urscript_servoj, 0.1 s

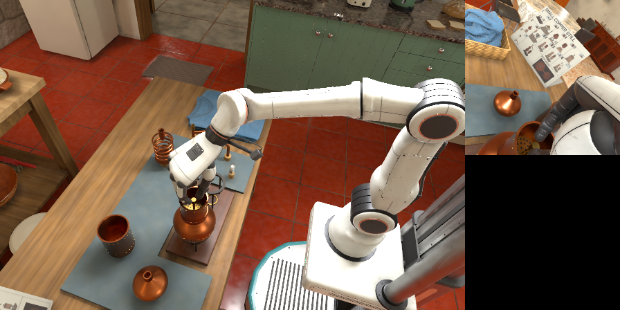R joints 1 -2 113 25 57 -88, 559 118 265, 2 2 -100, 64 77 3, 5, tips 21 48 177, 23 83 178, 9 64 89, -14 61 80, -31 59 72. Torso joints 512. Base. Camera 376 557 998, 12 -65 -75, -96 -27 7
servoj([0.0119, -0.0316, 1.9784, 0.4312, 0.9988, -1.5285])
rq_move(246)
set_thumb([0.021, 0.048, 0.177])
set_index([0.023, 0.083, 0.178])
set_middle([0.009, 0.064, 0.089])
set_ring([-0.014, 0.061, 0.080])
set_little([-0.031, 0.059, 0.072])
set_torso([0.512])
set_base([0.000, 0.000, 0.0000])

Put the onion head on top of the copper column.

servoj([0.0097, -0.0436, 1.9493, 0.3966, 1.0368, -1.5031])
rq_move(240)
set_thumb([0.021, 0.046, 0.176])
set_index([0.022, 0.086, 0.177])
set_middle([0.009, 0.063, 0.094])
set_ring([-0.014, 0.060, 0.081])
set_little([-0.031, 0.058, 0.075])
set_base([0.000, 0.000, -0.0003])
